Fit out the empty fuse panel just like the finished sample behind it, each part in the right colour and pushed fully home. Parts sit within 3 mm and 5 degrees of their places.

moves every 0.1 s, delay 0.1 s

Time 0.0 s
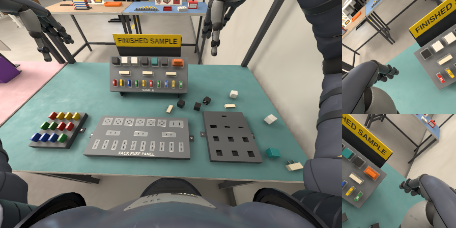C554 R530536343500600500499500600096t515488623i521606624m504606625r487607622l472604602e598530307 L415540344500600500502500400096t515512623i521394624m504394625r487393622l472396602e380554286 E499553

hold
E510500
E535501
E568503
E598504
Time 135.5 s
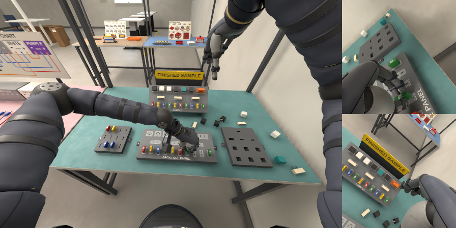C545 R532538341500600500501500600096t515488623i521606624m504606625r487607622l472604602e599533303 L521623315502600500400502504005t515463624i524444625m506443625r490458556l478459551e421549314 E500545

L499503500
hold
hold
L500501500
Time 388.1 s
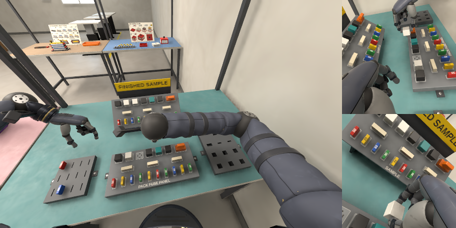C545 R479608320500600500484500599013t515527624i515565625m507545563r490543556l478542551e560573315 L413603314520591463413500452042t515492624i515414625m506456574r490460566l478461559e364557246 E500545

R467511481500499500500e465486502
R469512482e467494498
R479517487e478504496
R490521493500500501500e490510497
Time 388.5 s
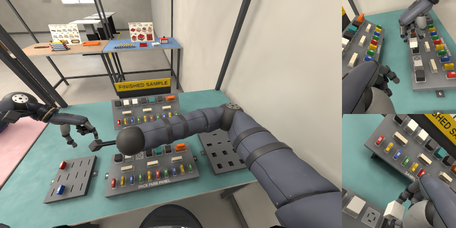C545 R466613312500600500483500599013t515527624i515565625m507545563r490543556l478542551e546570315 L413603314520591463413500452042t515492624i515414625m506456574r490460566l478461559e364557246 E500545

R497518497
R500513499
R500506500t502514497
hold
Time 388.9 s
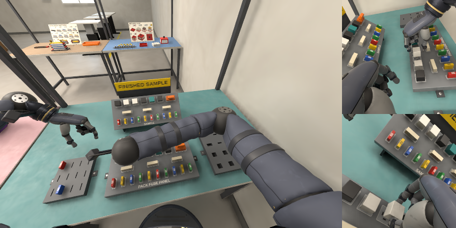C545 R464620311500600500483500599013t515527624i515565625m507545563r490543556l478542551e545573314 L413602314520591463413500452042t515492624i515414625m506456574r490460566l478461559e364557246 E500545

hold
hold
R501502500
R501504500
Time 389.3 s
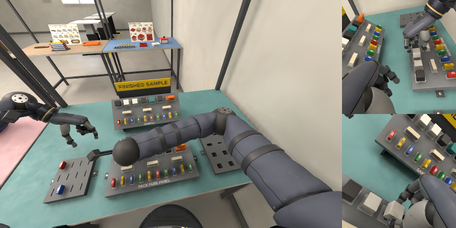C545 R464620311499600500483500599013t516527624i515565625m507545563r490543556l478542551e545573314 L413602314520591463413500452042t515492624i515414625m506456574r490460566l478461559e364557246 E500545

R501504500500499499500
R501504499
hold
hold
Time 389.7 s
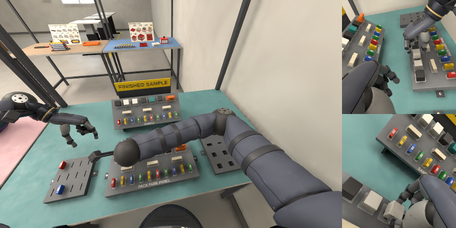C545 R465622311500600500482500598013t516527624i515565625m507545563r490543556l478542551e546573314 L413602314520591463413500452042t515492624i515414625m506456574r490460566l478461559e364557246 E500545

hold
R500500500
hold
R500501500
R500501500
R500502500
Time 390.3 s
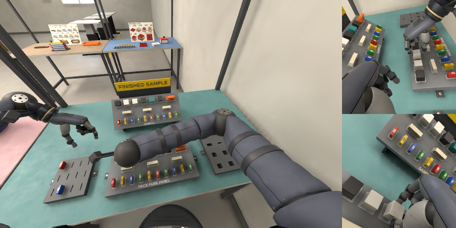C545 R464622311500600500482500598013t516527624i515565625m507545563r490543556l478542551e546574314 L413602314520591463413500452042t515492624i515414625m506456574r490460566l478461559e364557246 E500545

R500502500
R500502500
R501502500e501506498
Re501507498
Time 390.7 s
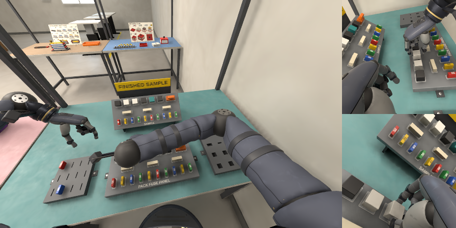C545 R464623311500600500482500598013t516527624i515565625m507545563r490543556l478542551e546575314 L413602314520591463413500452042t515492624i515414625m506456574r490460566l478461559e364557246 E500545

R500501500500499499500
hold
R500501500500500500500
hold
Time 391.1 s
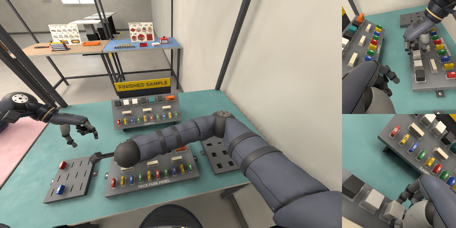C545 R464623311501600500481500598013t516527624i515565625m507545563r490543556l478542551e546576313 L413602314520591463413500452042t515492624i515414625m506456574r490460566l478461559e364557246 E500545

R501501500t501517495i502485495m500500501
R501502500t502526491i504476491
R500504500t503531488i505471488
R500505500t503531488
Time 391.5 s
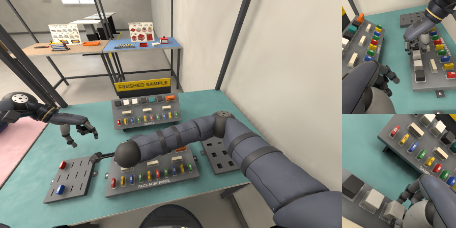C545 R464624311501600500482500598012t516528624i516564625m507545563r490543556l478542551e546576313 L413602314520591463413500452042t515492624i515414625m506456574r490460566l478461559e364557247 E500545

R500505500
R500506500m500500499e501507498
R500507500e501511496
R501507500e502512496
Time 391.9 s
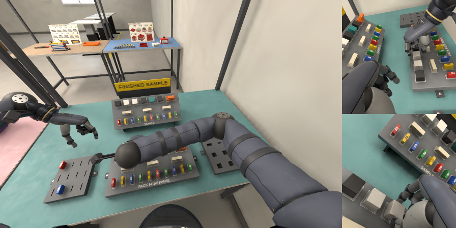C545 R464625311500600501482499598011t515529624i516565625m507545563r490543556l478542551e546579313 L413602314520591463413500452042t515492624i515414625m506456574r490460566l478461559e364557247 E500545

R501509500e501512496
R500510501e501510497
R500509501
R501509501
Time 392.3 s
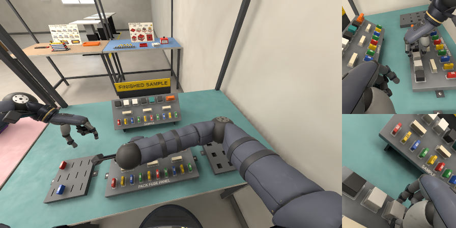C545 R464626311500600501482499598011t515528624i516565625m507545562r490543556l478542551e546581312 L413603314520591463413500452042t515492624i515414625m506456574r490460566l478461559e363557247 E500545

R501510501
R501511501
R500513501
R500514501
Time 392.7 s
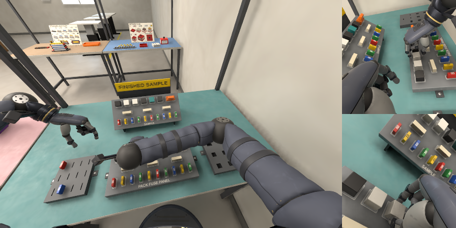C545 R464626312500600501482499598011t515529624i516565625m507545562r490543556l478542551e546582312 L413602315520591463413500452042t515492624i515414625m506456574r490460566l478461559e363557247 E500545

R501515501
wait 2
R500512501
R500509501
R500505501
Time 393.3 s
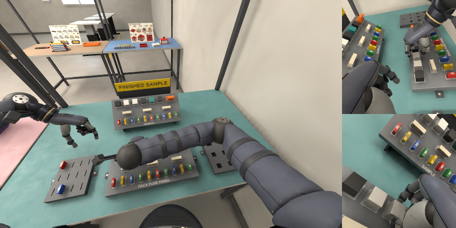C545 R464626312500600501482499598011t515529624i516565625m507545562r490543556l478542551e546582312 L413602315520591463413500452042t515492624i515414625m506456574r490460566l478461559e363557247 E500545

R500502501
R500500501
R500497500
R500497500
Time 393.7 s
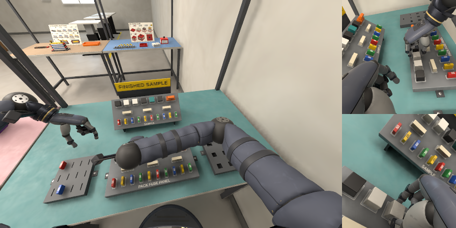C545 R464626311501600500482500598011t515528624i516565625m507545562r490543556l478542551e546582312 L413602314520591463413500452042t515492624i515414625m506456574r490460566l478461559e364557246 E500545

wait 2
R500498500t502523492i503477491
R500499501t501508498i501492498
Rt500499500i500501500
Rt500498500i501502500
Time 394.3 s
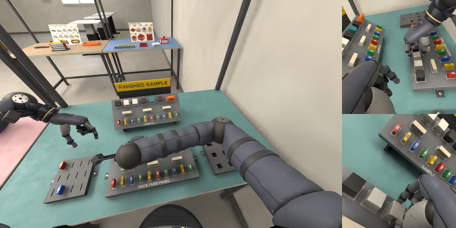C545 R464626311501600500482500598014t515526624i516565625m507545562r490543556l478542551e546582312 L413602314520591463413500452042t515492624i515414625m506456574r490460566l478461559e364557246 E500545

Rt500498500i500503500
Rt500497500i500504500
Rt500493500i499507500m500499505r500500503l501498502
R500495499m500498507r500499504l500499503
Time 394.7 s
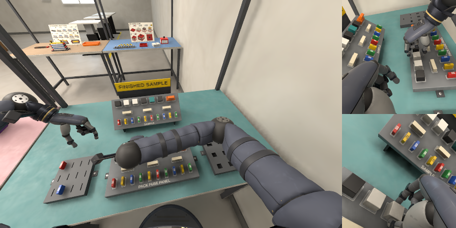C545 R464625311501600500482500598020t515522624i516570625m507544563r490542557l478542551e546581312 L413603314520591463413500452042t515492624i515414625m506456574r490460566l478461559e364557246 E500545

R500488499t500496500m500498508r500498507l501498506
R502477500t500499500i500502500m500500506r500499504e500485505
R505468501m500501505r500500503l500499502e502470509
R512466503t500501500r500500502l500500502e508460511
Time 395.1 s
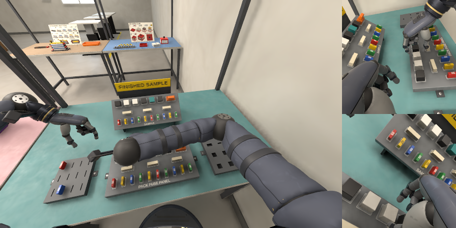C545 R465616312501600500482500598025t515518624i515574625m507543572r490541563l479539557e546575314 L413603314520591463413500452042t515492624i515414625m506456574r490460566l478461559e364557246 E500545

R519470504500501500500r500499503e516457511
R526476506r500500502e525461508
R532480507499502500500r500500502l500500501e531473504
R535483508r500500501e535485501
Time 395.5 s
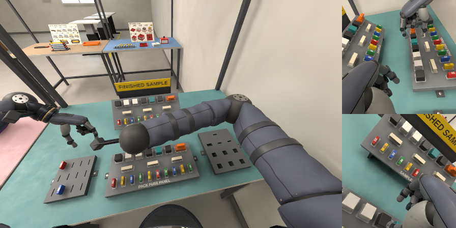C545 R476606314500600500483500599025t515519624i515575625m507543574r490541565l479540559e557560317 L413603314520591463413500452042t515492624i515414625m506456574r490460566l478461559e364557246 E500545

R536486509500502500500e538486499 Le500503500
R537489509l500500501e540479497 Le500505500
R538492509e542482494
R538494510499501500500e543491491
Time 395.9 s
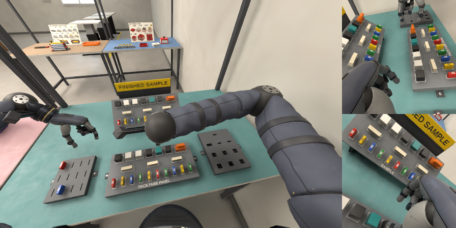C545 R492600318500600501485499599025t515519624i515575625m507543574r490540566l478539560e574552316 L413603314520591463413500452042t515492624i515414625m506456574r490460566l478461559e364557246 E500545

R538495509
R535495509
R531496508
R523497506500501499500
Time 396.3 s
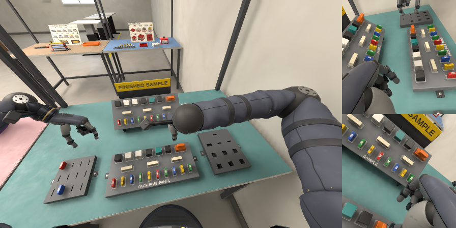C545 R507598322500600500486500599025t515519624i515575625m507543574r490540566l478539560e591551310 L413603314520591463413500451042t515492624i515414625m506456574r490460566l478461559e364557246 E500545

R516498504
R508498502
R503499501
hold
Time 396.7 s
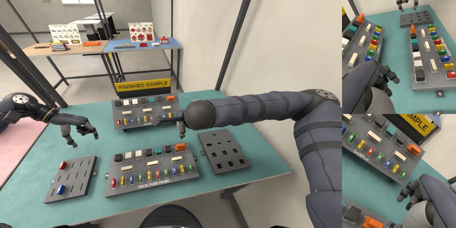C545 R511597323500600500487500599025t515519624i515575625m507543574r490540566l478539560e596551308 L413603314520591463413500452042t515492624i515414625m506456574r490460566l478461559e364557246 E500545

hold
hold
hold
hold
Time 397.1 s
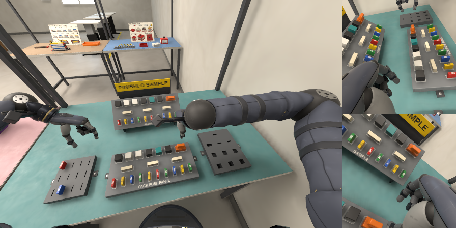C545 R511597323500600500487500599025t515519624i515575625m507543574r490540566l478539560e596551308 L413603314520591463413500452042t515492624i515414625m506456574r490460566l478461559e364557246 E500545

hold
hold
hold
hold
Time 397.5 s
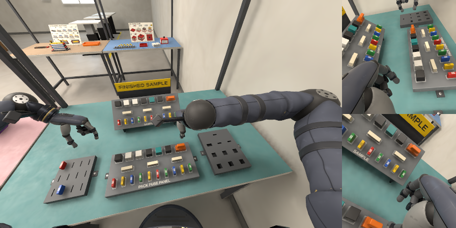C545 R511597323500600500487500599025t515519624i515575625m507543574r490540566l478539560e596551308 L413603314520591463413500452042t515492624i515414625m506456574r490460566l478461559e364557246 E500545

done
